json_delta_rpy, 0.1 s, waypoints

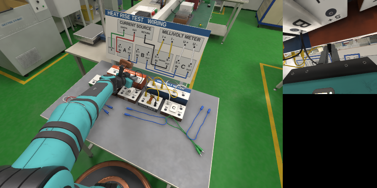R 685 1 893, 80 -41 -43, 46 89 0, 11. Camera 67 -167 1484, 64 13 -76, 21 -98 2

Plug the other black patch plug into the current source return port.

{"arm": {"position": {"x": 0.2, "y": -1.9, "z": -2.0}, "rotation": {"roll": 0.1, "pitch": 0.3, "yaw": 0.0}, "grip": 0.00}}
